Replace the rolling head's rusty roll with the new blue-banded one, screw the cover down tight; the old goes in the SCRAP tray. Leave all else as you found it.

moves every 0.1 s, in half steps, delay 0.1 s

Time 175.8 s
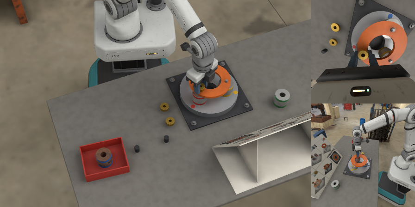C556 R531869512500600500588500547029e481779584

R499500504500612500500
R499500504501612498500
R501500504501612498500
R501500504501614498500
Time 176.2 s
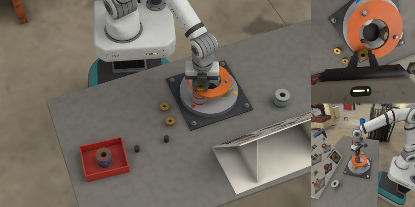C556 R531869512500600500597500476029e481779584

R501500504501614498500
R501500504501612498500
R501500504501612498500
R503500503499612497500
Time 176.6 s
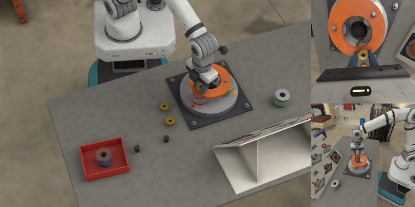C556 R531869513499600500547500412029e481779584

R503500503499612497500
R503500503499612497500
R501500503499606497500
R502500501499566497500
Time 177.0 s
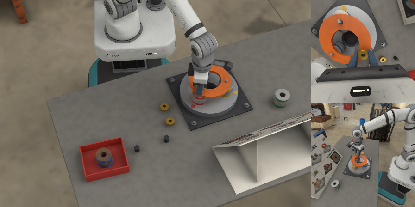C556 R531869513500600500458500409029e481779584

R502500501500524500500
hold
hold
R502500501500500500514
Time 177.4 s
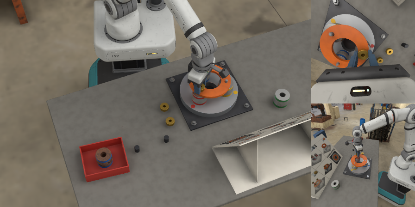C556 R531869513500600500449500414029e481779584

R502500501500500500509
hold
hold
hold
